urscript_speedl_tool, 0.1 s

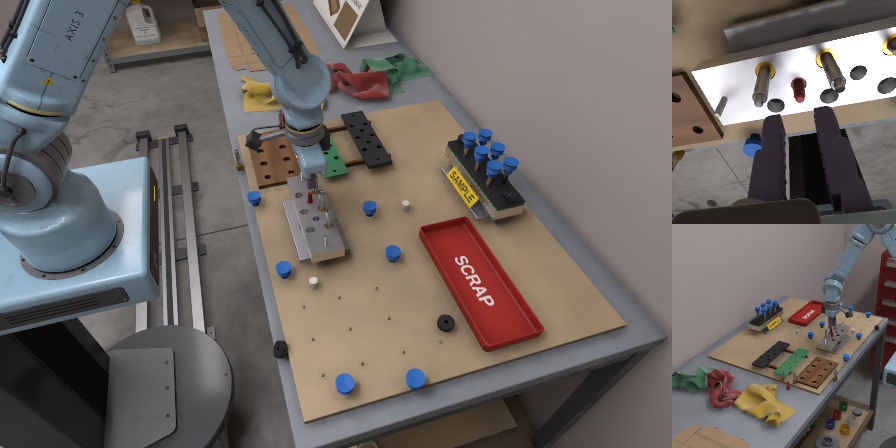R -64 558 657, 0 100 0, 28 0 -96, 20. Base. Camera 683, -1 73 69, 100 2 0

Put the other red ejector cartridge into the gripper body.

speedl(in_tool([0.004, -0.162, -0.085, 0.00, 0.02, 0.18]), a=5)
rq_move(167)
set_base([0.000, 0.000, 0.00])
